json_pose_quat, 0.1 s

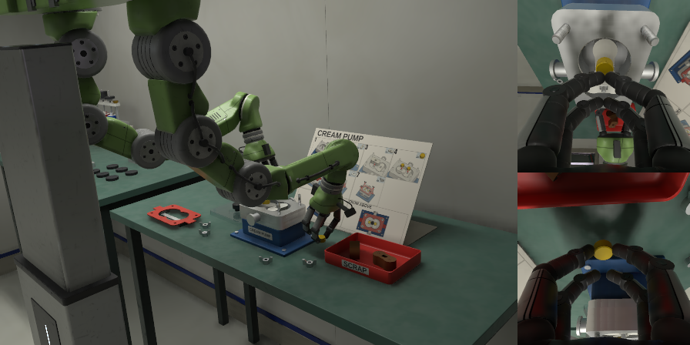R 526 -144 895, 0 34 -94, -100 -1 0, 19, tips 18 -18 147, 18 18 147, -18 11 145, -18 -12 145. L 495 10 995, -1 -30 -95, 100 0 0, 0, tips 18 8 146, 18 -6 145, -18 -7 145, -18 7 145. Base. Camera -444 -1004 1465, 64 71 -29, 73 -68 -7
{"right": {"position": [0.526, -0.144, 0.895], "rotation": [0.122, -0.699, 0.694, 0.125], "gripper": 0.019, "thumb": [0.018, -0.018, 0.147], "index": [0.018, 0.018, 0.147], "middle": [-0.018, 0.011, 0.145], "ring": [-0.018, -0.012, 0.145]}, "left": {"position": [0.495, 0.010, 0.995], "rotation": [0.106, 0.700, 0.698, -0.109], "gripper": 0.000, "thumb": [0.018, 0.008, 0.146], "index": [0.018, -0.006, 0.145], "middle": [-0.018, -0.007, 0.145], "ring": [-0.018, 0.007, 0.145]}, "base": [0.000, 0.000, 0.000]}

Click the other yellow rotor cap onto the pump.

{"right": {"gripper": 0.004, "thumb": [0.018, -0.014, 0.145], "index": [0.017, 0.012, 0.145], "ring": [-0.018, -0.013, 0.145]}, "left": {"position": [0.494, 0.010, 0.989], "gripper": 0.003, "thumb": [0.019, 0.009, 0.147], "index": [0.018, -0.010, 0.146], "middle": [-0.018, -0.010, 0.146], "ring": [-0.018, 0.009, 0.146]}}
